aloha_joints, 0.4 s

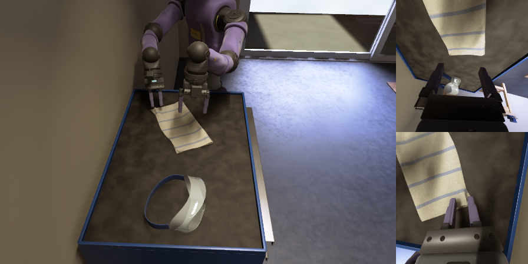R joints 77 -8 -72 53 -115 59 -1, 462 161 992, 31 50 -81, 85 -52 0, 22. L joints 73 35 -12 59 26 -113 41, 463 365 1082, 23 11 -97, -79 60 -12, 68. Torso joints 406. Camera 956 910 1640, -51 -54 -67, -73 68 1
[1.280, 0.614, -0.217, 1.032, 0.449, -1.968, 0.720, 1.00, 1.341, -0.139, -1.254, 0.932, -2.005, 1.034, -0.026, 0.32, 0.406]

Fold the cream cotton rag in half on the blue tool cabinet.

[1.280, 0.614, -0.217, 1.032, 0.449, -1.968, 0.720, 1.00, 1.360, -0.144, -1.247, 0.929, -1.992, 1.054, -0.028, 0.66, 0.406]
